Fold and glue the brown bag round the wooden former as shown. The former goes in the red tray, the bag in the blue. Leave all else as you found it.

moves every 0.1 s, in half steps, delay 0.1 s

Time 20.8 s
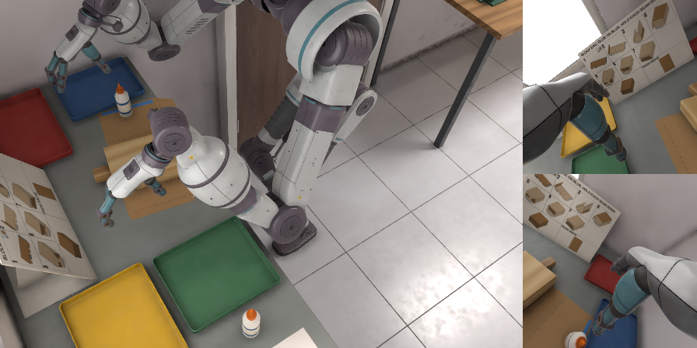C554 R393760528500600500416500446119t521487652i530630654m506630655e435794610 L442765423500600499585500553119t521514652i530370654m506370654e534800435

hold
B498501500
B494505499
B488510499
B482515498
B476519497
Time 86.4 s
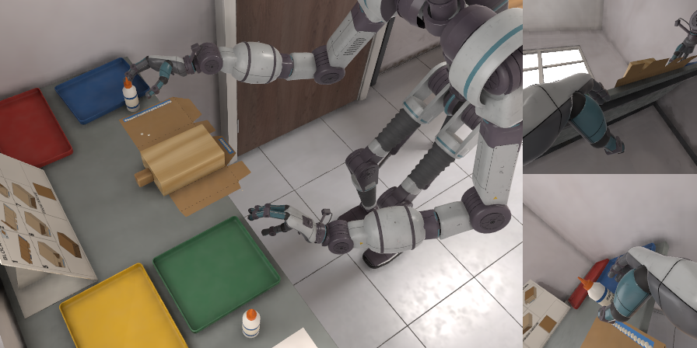C554 R426795561442524422420499559077t521509653i530607655m506607654e587814611 L523841455406534505534594498101t522503653i530382655m506381654e690818454

R564472520517462511500e516432668
R581488502522456520500e520408686
R604508497524460528500
R621524504524468534500
R624532512522476537500
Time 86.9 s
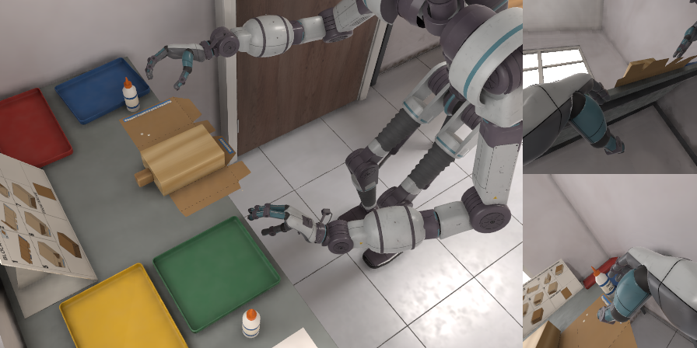C554 R446793563461532413408477533077t521509653i530607655m506607654e593799644 L523841455406534505534594498101t522503653i530382655m506381654e690817454

R619544516523482540500
R615556516525484544500
R604570511527488549500
R593584501528492552500
R573594487530496553500
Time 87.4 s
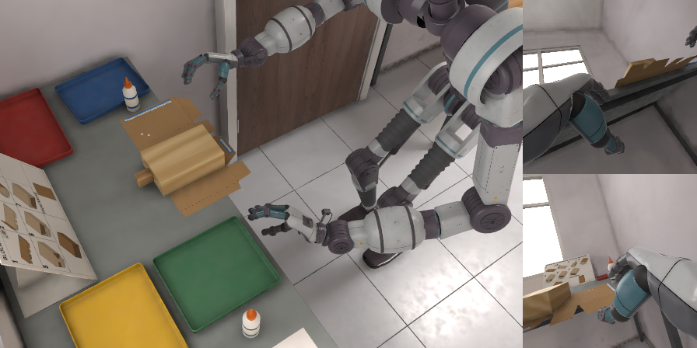C554 R477809566456537418425435511077t521509653i530607655m506607654e611780668 L523841455406534505534594498101t522503653i530382655m506381654e690817454

R554600475533500552500
R535600466535502551500
R521596461535506551500
R511584463536508549500
R508574470538510545500
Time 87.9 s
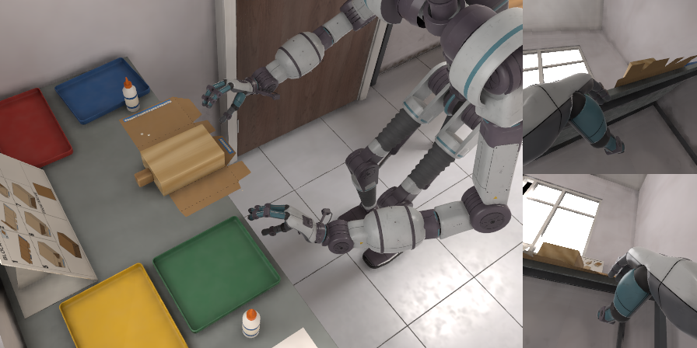C554 R485831560438537431458410491077t521509653i530607655m506607654e616792656 L523841455406534505534594498101t522503653i530382655m506381654e690818454

R504546482527506531500
R502520492512502512500
hold
hold
hold
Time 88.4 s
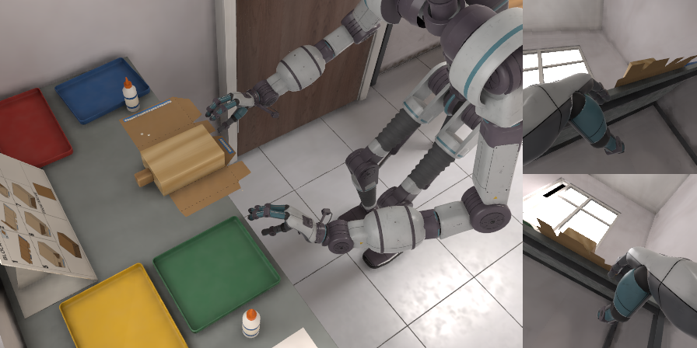C554 R485839557428534439474406478077t521509653i530607655m506607654e618800647 L523841455406534505534594498101t522503653i530382655m506381654e690818454

R500500500500500500500t512507502i500509499m500503501
Rt549532496i502524496m500521502
Rt568563477i505552481m500552493
Rt556586454i506554472m501563483
Rt508591443i506544470m501557472
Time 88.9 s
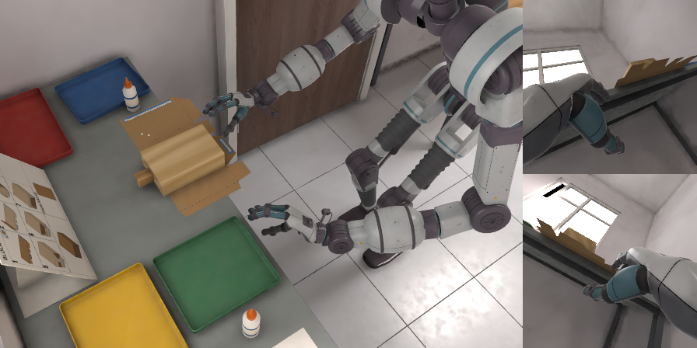C554 R485839557429535439474406478070t591564634i534655640m506655650e618800647 L523841455406534505534594498101t522503653i530382655m506381654e690818454

Rt482563457i503521481m501528482
Rt485526482i501508492m500513489
R500500500t491505499i501498502m500499501
Rt497491512i502486514m500459522
Rt486484519i503477520m500391512
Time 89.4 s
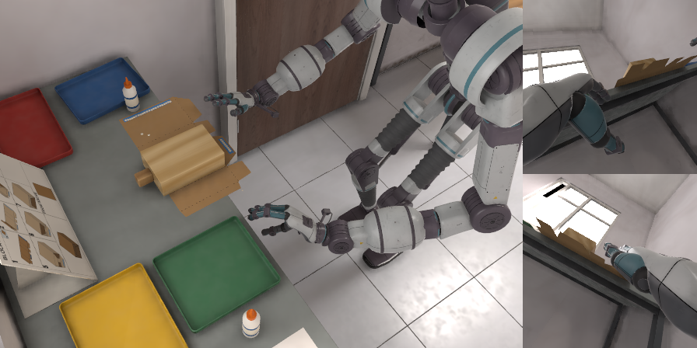C554 R485839557429535439474406478031t577622597i538671626m506676638e618800647 L523841455406534505534594498101t522503653i530382655m506381654e690818454

Rt475478520i503472520m501372460
Rt471480512i501473516m501412430
Rm501468442
Rt491496498m500497478
Rt499497502m500500492
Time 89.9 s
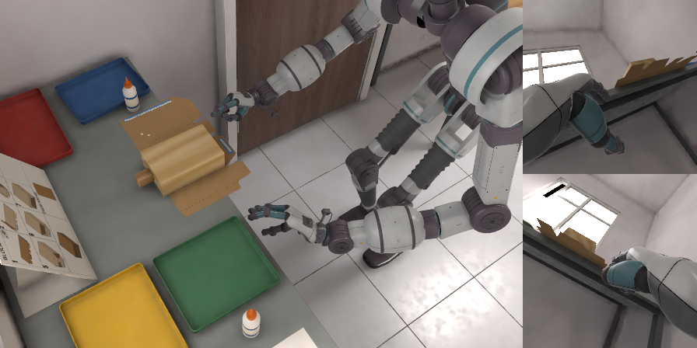C554 R485839557429535439474406478000t545598616i540637649m507549586e618800647 L523841455406534505534594498101t522503653i530382655m506381654e690818454

Rt500498501m500501494
Lt513492502i501492498m500498500
Lt551463497i502479494m500483500
Lt571430478i505457479m500460494
Lt556405454i506457475m500446482
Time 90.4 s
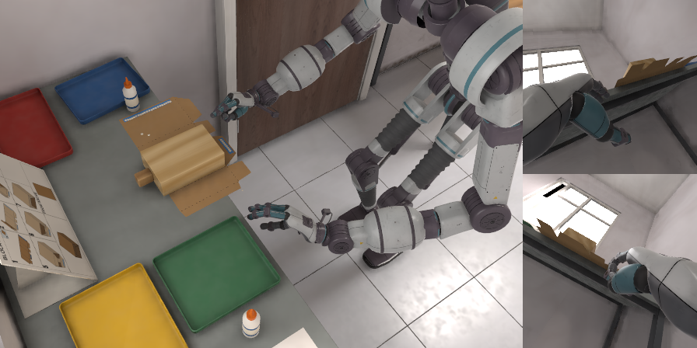C554 R485839557429535439474406478000t545596617i540636649m507550580e618800647 L523841455406534505534594498094t554485655i531368651m506371655e690818454

Lt506402442i506464473m500453477
Li503481483
Lt478466478i501492492m501488490
Lt487491496i501501502m501500500
Lt493505508i502512511m500540522
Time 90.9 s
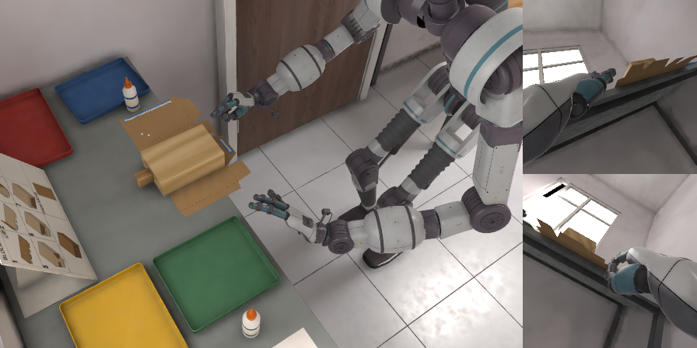C554 R485839557429535439474406478000t545596617i540636649m507550580e618800647 L523841455406534505534594498034t578375593i537325622m506316631e690818454

Lt489516518i503528522m500607512
Lt478523521i500532522m501627460
Lt467518516i500522514m502589428
Lt468508507i501511506
Lt481504500m500503475
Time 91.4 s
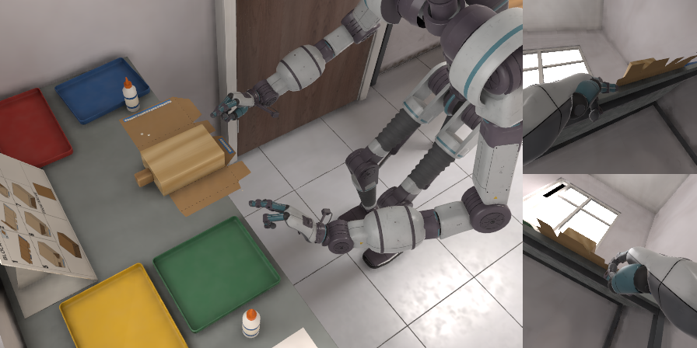C554 R485839557429535439474406478000t545596617i540636649m507550580e618800647 L523841455406534505534594498000t560398620i539358647m508450594e690818454

Li501503502m500500493
R499500497 L498500504t494507494i500504502m500500497
R477502471499500502500 L479502534499498502500t498513498
R447502436496500503500 L454504575t499507501
R428500416 L440502591501498503500t500503500
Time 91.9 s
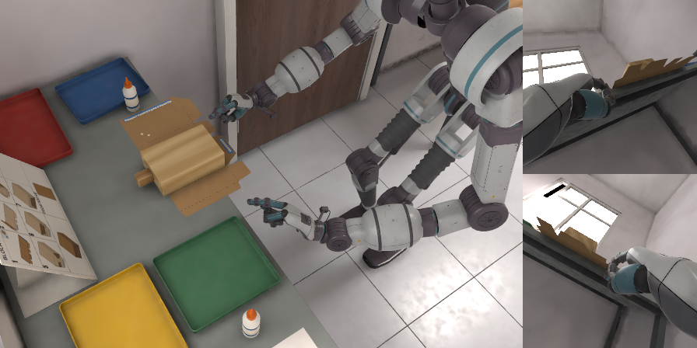C554 R482839553428533439475406478000t545596617i540636650m507550580e616801646 L521841460406533504533594498000t544402617i540363649m508450580e689818456

R430498416 L438496577t500501500
R450490433500500500500 L449490544
R471482455499500502500 L463482517501500503500
R489472477 L477472502
R497462492 L489462499
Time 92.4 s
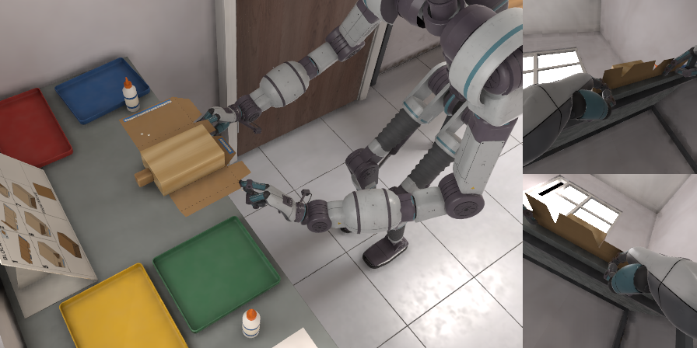C554 R468836536428531438476405480000t545596617i540636650m507550580e603809632 L508838473405531503531595499000t544404617i540363649m508450580e677822469

R504450500504500495500 L500452504499500493500
R512446499509500491500 L505444507500500487500
R518442495511500487500 L505442513500500482500
R521446488512500486500 L499446520500502482500
R525452481513500486500 L493452528500502482500
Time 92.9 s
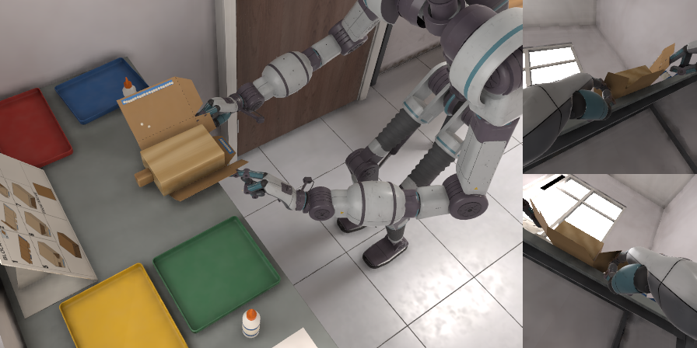C554 R471824535430540440469408474000t545596617i540636650m507550580e605806637 L507826475409540503540591499000t544404617i540364650m508450580e679822468

R527458477513500486500 L490458530501500480500
R527468477512500486500 L490468530500500482500
R523476480510500489500 L491476527499500484500
R516488486506500492500 L494466513499500479500
L496446500499500470500
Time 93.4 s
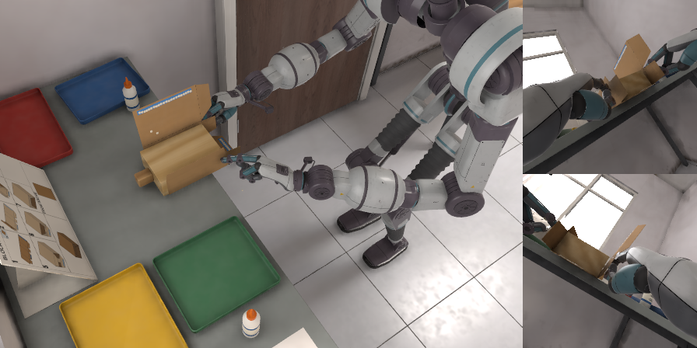C554 R478816530436555446458416465000t545596617i540636650m507550580e610804641 L506817482418556503556583498000t544404617i539365650m508450580e677822470

L495434491499502466500
L494438490499502466500
L488450497500502469500e434494452
L481466506500500473500i501498499e430492452
Ri502501500 L478482514500500478500e434490457
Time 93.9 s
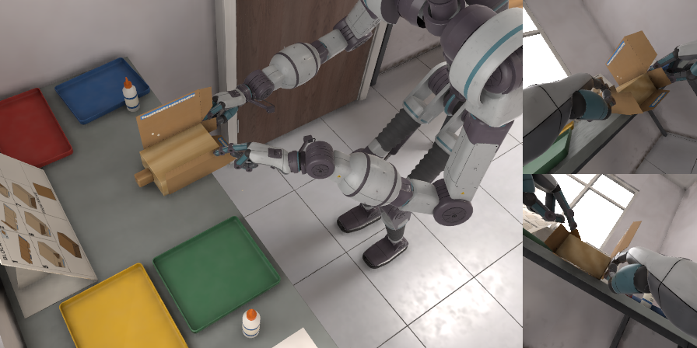C554 R478816529436555446458416465000t545596617i539636650m507550580e610804641 L504804481436577502577564497000t544404617i540364650m508450580e663821460

R500500500 L479494516500500482500e444490468
L484504514500500487500i501500500e460490476
R500498500 L489508513500500491500e475492479
R497480501504496497500i501501499 L504492500499500502500e502494479
R493458501508492493500 L522472482500500513500i500501500e534498481
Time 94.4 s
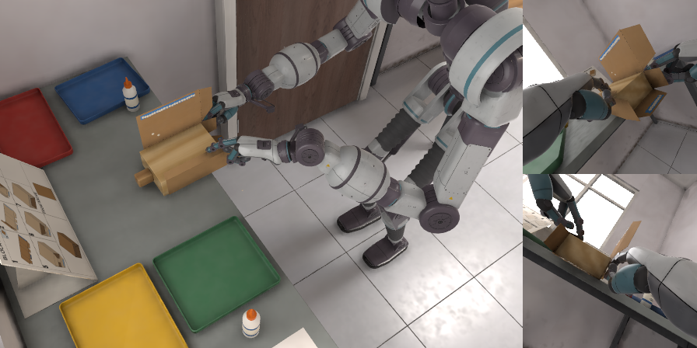C554 R478816530437555446458417465000t545596617i540636650m507550580e610804641 L500804484444583502583556497000t544404617i541363649m508450580e654819455

R493434501511492492500i501501499 L546474456500502522500e577502489
R496424498510494489500 L562498437501500530500i499501500e613500484
R498418495511494487500 L566536425500500536500e635494484
R497418487513496486500i499500500 L559566429500500540500e632488498
R503426477516498486500 L537598451500500540500
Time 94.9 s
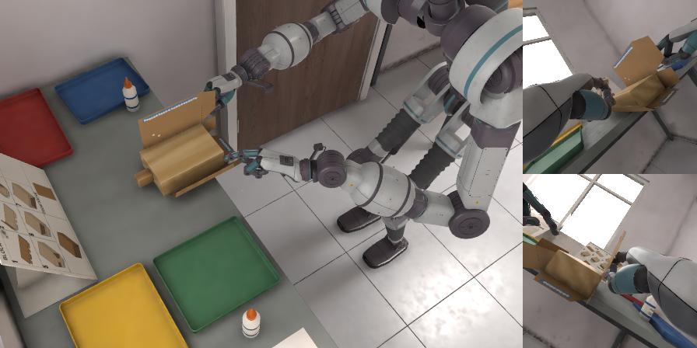C554 R477798529446565447453424455000t545596617i541637649m507550580e597795652 L512804471426567503567574497000t544404617i540364649m508450580e674819450

R512438466518498482500 L512616479500500540500
R520452454520500478500 L482622514500498536500
R524464447520504478500 L463612540501498530500
R525476443520504478500 L461554548
R525482441521504479500 L473480538500500500500
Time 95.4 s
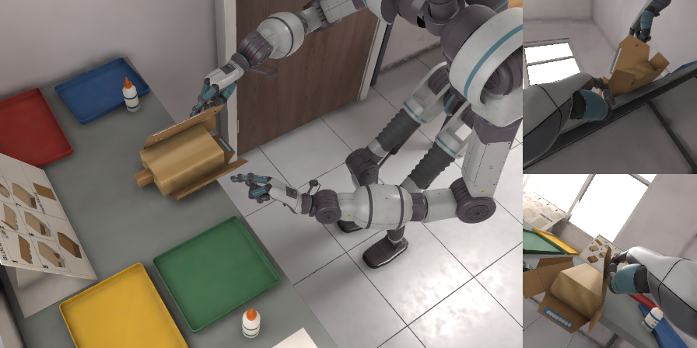C554 R482786519458581460441442444000t545596617i540637649m507550580e580791650 L510830472409542503542591499000t544404617i540364649m508450580e684821464

R525490441521504479500 L484442532499500488500
R524500443520504478500 L490446535500500482500
R517510446518504478500 L489460537501500480500
R513516451517504479500 L484470537500502482500
R510522456515504483500 L488484525
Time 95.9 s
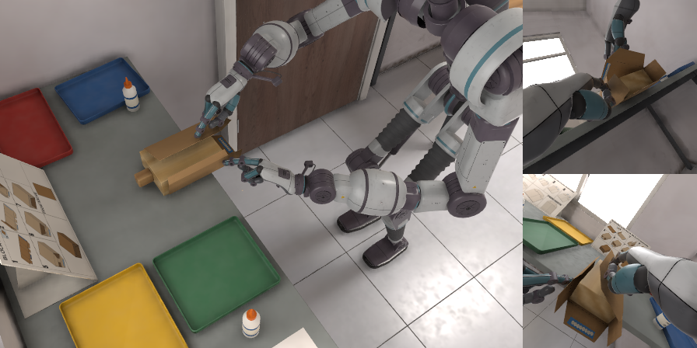C554 R488787506473593476429464439000t545596617i540637649m507550580e563795632 L506819481415552503552585499000t544404617i540364649m508450580e679822470

R509526460514506485500
R506530465511506487500 Li501500501
R502530472509504491500 L500500500500500500500
R501532485505502494500 Li501499500
R501532494
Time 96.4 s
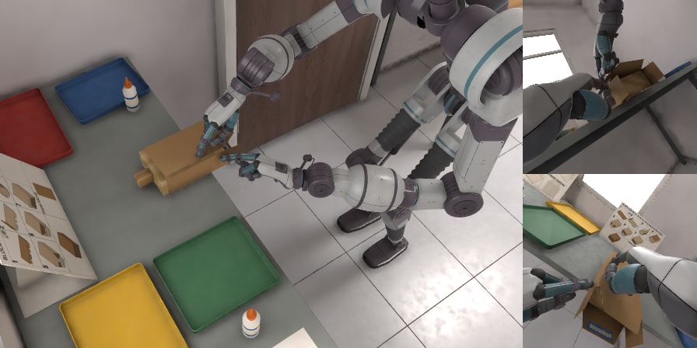C554 R489795497484598487423479439000t545596617i540637649m507550580e555799616 L505818483416554503554584498000t544404617i540365650m508450580e677822471

R501524498 L499500502
Ri500499501
hold
hold
R499508502 L522502500500498500500i502498499
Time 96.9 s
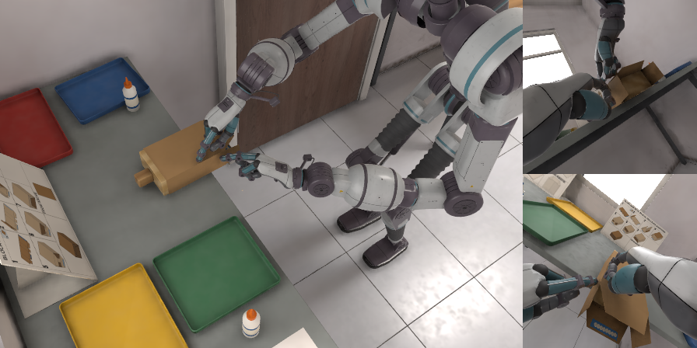C554 R490798497484598487423479439000t545596617i540637650m507550580e557800616 L505818483416554503554584498000t544404617i539365650m508450580e677822471

R499510502 L546502502496494500500
R500510500i501498501 L564504509479498506500i500499500
L565502518462504510500i499501500
R498508499 L557500525450504511500
Ri500497501 L542494536446502509500
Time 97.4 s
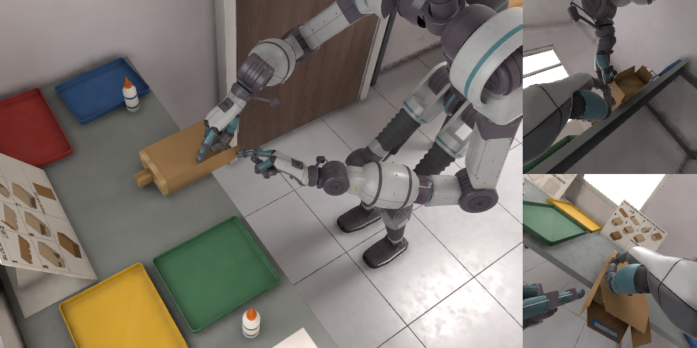C554 R490798497483598486424478439000t545596617i540638649m507550580e558800617 L518818485414550493550585483000t544404617i540364649m508450580e689821473

L522488551445502507500
L503484557447500503500
Ri500496501 L484482564449498500500
L472484566448496497500
Ri500495501 L460484567447496494500
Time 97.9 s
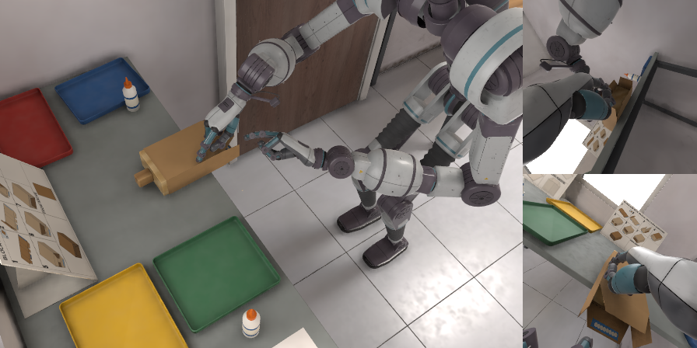C554 R490798497483598486424478439000t545596617i540638649m507550580e558800617 L521813498412537472547570446000t544404617i540364649m508450580e693820479

L455486565448496492500e437512505
L453490559449496491500e428510492
Ri499494502 L455494556450496489500
L459496551451496487500
Ri499494503 L464500547450498484500
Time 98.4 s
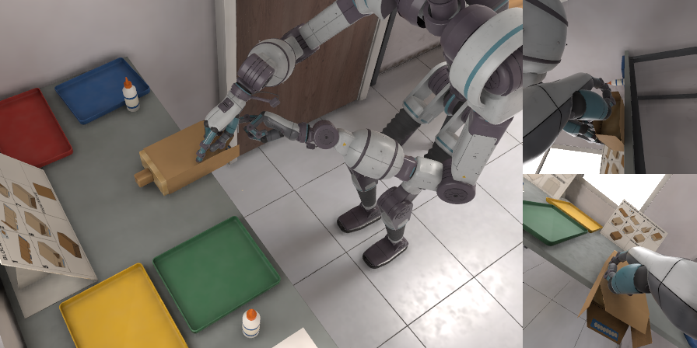C554 R489798497483598486424478439000t545596617i540637648m507550580e558800617 L509810514416523451554531422000t544404617i540364649m508450580e673823482

Ri499493503 L473500542450498484500
L481500535454498484500
L489498523472498489500
L496500509489500495500
hold
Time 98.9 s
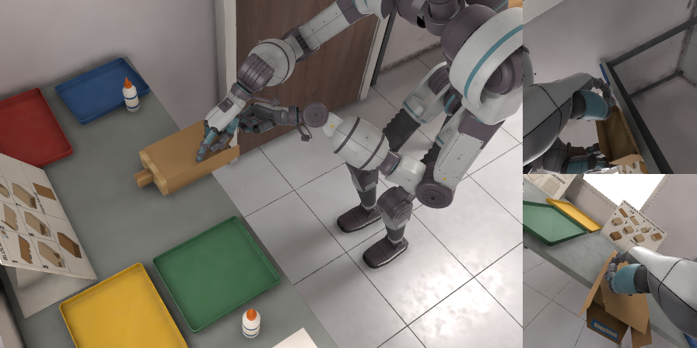C554 R489798497483597486424478439000t545596617i540637649m507550580e558800617 L505809521419514443557500418000t544404617i540364649m508450580e661823479

hold
Ri500493503 L498498499
L498500499t501510512i499496498m500500506
Lt499546534i495490493m499489532
Lt489598535i493478485m499454556
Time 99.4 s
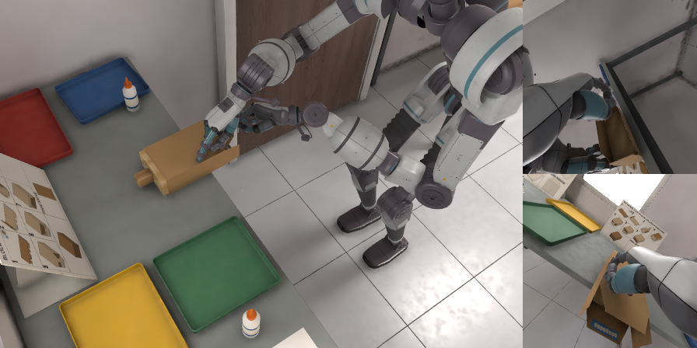C554 R489798497483597486424478440000t545596617i540636650m507550580e558800617 L505809521419514444557500418000t544409623i539362648m508450584e660823478

Lt481620508i493480484m499402547
Lt481593487i494487488m499405522
Lt487551479i497495494m499432495
Lt496522484i498498498
Lt495510491m500490495
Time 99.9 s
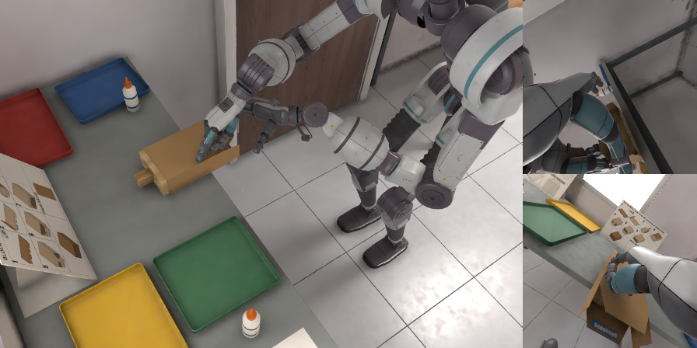C554 R489798497483597485424478440000t545596617i540636650m507550580e558800617 L505810521419514444557500418119t524539636i530341631m506343633e661823478

Lt498504496
Ri499493502 Lt498502497
L495500496t499498498i500503502m500502502
L477500478t499495502i500506506m500505505
L459500457t500493505i500507507m500507506
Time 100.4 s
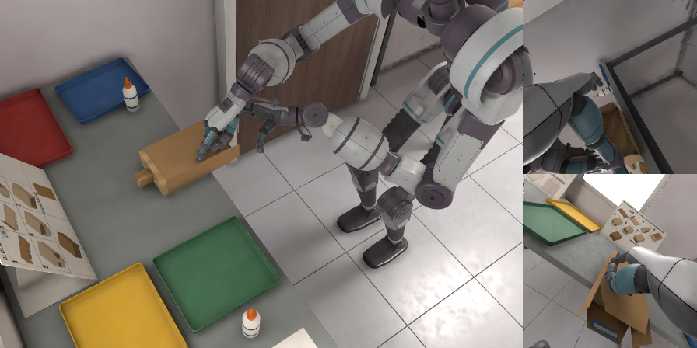C554 R489798497483597486424478440000t545596617i540636649m507550580e558800617 L504809521419514444557500418119t522544631i530341632m506341633e660823478

L450500453t500492508i500509508m500508507
L455500465t500490508i500510508m500509508
L472502480t500489508i500511508m500511509
L487500491t500491506i500511508m500512509
Lt500494504i500511508m500512508
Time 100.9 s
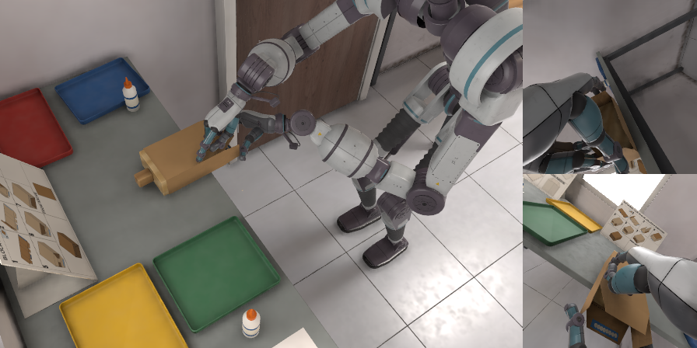C554 R489798497483597486424478440000t545596617i540636649m507550580e558800617 L494810512419514443557500418119t522530642i530356644m506354645e652822472

L498500499t500496502i500511507m500511507
L496502498t500497502i500512507m500511506
R501504503 Lt500497502i500512504m500511503
R499484515507496495500 L495500496t500494504i500512503m499511502
R498464530508490493500i499493503 L495500496t500492504m499511500
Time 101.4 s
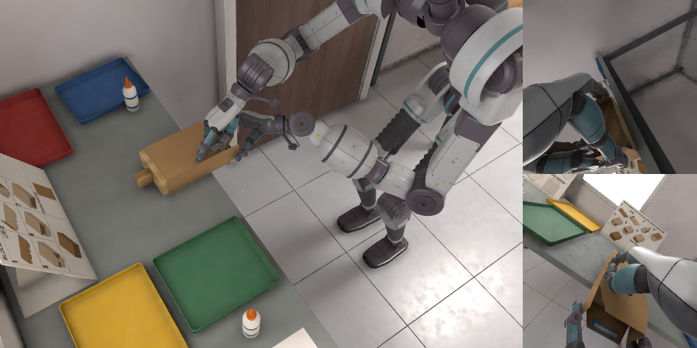C554 R490798497483598486424478439000t545596617i540636649m507550580e558800617 L493810512419514443557500418119t522522647i530374654m506372654e651822471

R508456557509490491500e468454551 Lt500490504i500508500m500511500
R524462579507492490500i500503499 L496500498t500490504i500508500m500511500
R537476594507494490500i501506498 L496500498t500490503i500510500m500505501
R538492595506496492500 L496500498t500492502i500504500m500505500
R536508589508496493500 L495500497t500491501i500504500m500504500
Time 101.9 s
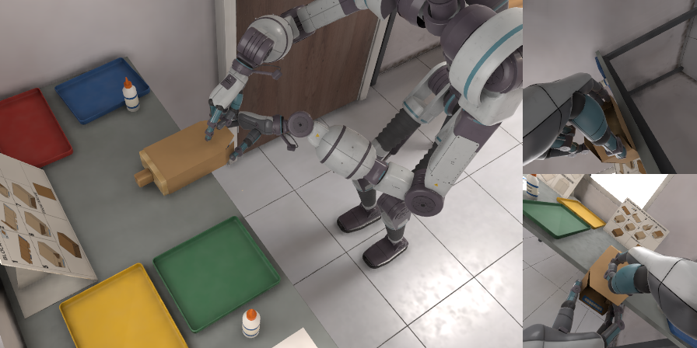C554 R496790517491599492427488433000t545596617i540635650m507550580e557788636 L492810511419514444557500418100t522507653i529388655m506386655e650822471

R535516575508496493500i500501499 L493500496t500491500
R523512545505496494500 L494500495t500489500
R509506518 L495500496t500493501i500506500m500504500
Lt500485501i500512500m500507499
Lt500482501i500514500m500508500
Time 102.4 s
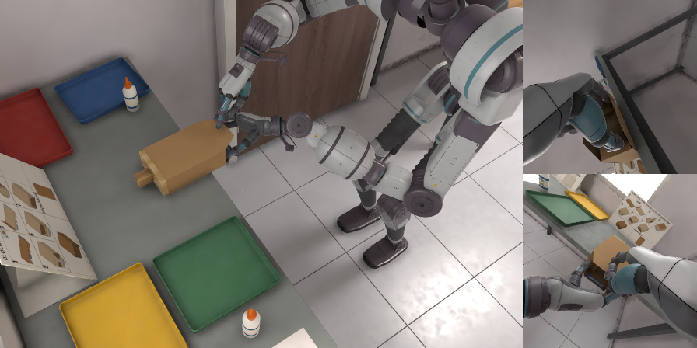C554 R502792527495600495429493430000t545596617i540636649m507550580e562783647 L491810510419514444557500418083t522496654i529393655m506391654e649821470

Lt500487500i500507500m500504500
Lt500495499i500499500m500499500
Lt500502499i500494500m500496500
Lt500506499i500493500m500496500
Lt500507499i500494500m500497500
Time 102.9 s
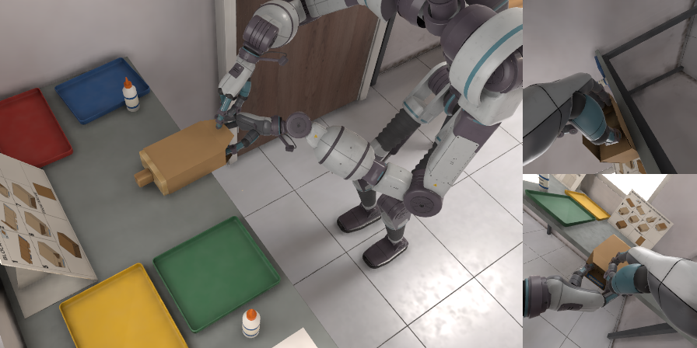C554 R501792527495600495428493430000t545596617i540636649m507550580e562783647 L491810510419514444557500418065t522482654i529399655m506394654e649821470

R502512501 Lt500507500i500495500m500498500
R506528505 Lt500505500i500496500m500498500
R505540507 Lt500504500
R501542503 Lt500503500i500498500
R496532498 L513500509m500499500
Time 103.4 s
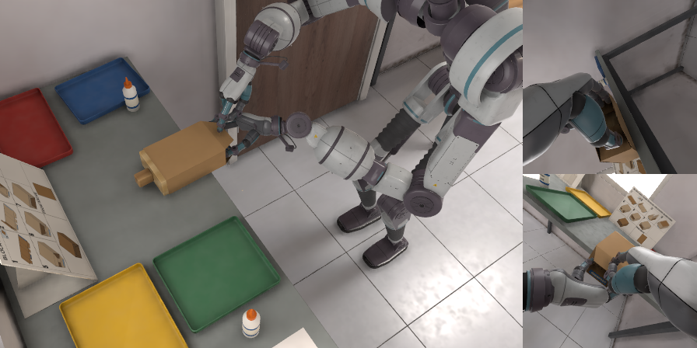C554 R502798528495600495428493431000t545596617i540636649m507550580e565784649 L491810510419514444557500418079t522491653i529392655m506391654e649821470

R495518497 L533502523
R495510496 L552502539t500504500i500497500m500497501
R494512495 L564498547t500507500i500493500m500496500
R488510492 L554512531513504506500t500509500i500491500m500492500
R485506490 L530534503532510516500m500494500
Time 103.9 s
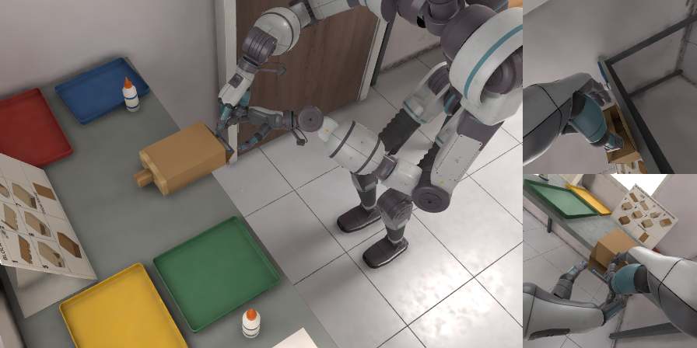C554 R500802527495600495429493430000t545596617i540635649m507550580e566786647 L503810518418515445556503417093t521498654i530385655m506385655e661823476

R484502488 L511552483545514522500
R487498489 L505556480550518525500
R492496494i500501500 L505556485550518525500
L507556486550518525500
L503554488550518525500
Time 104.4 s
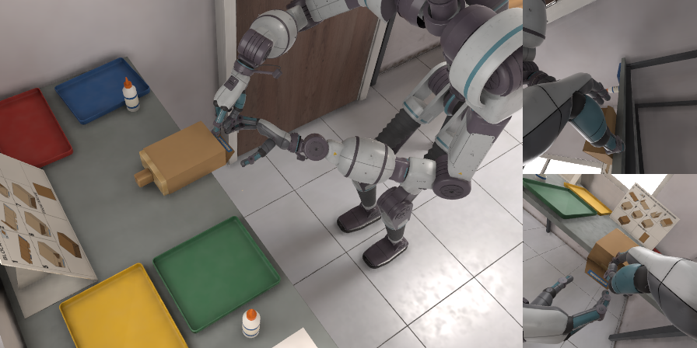C554 R498802525495600495428493430000t545596617i540635650m507550580e564786645 L505822516409518463541543420100t521502654i530382655m506382655e675823487

Ri500502500 L498550486551518523500e491498536
Ri500502500 L490542484553516519500e472504493
L485534481551516514500e463506466
Ri500503499 L479528483550518511500e455504465
Ri500502499 L475524483551518509500
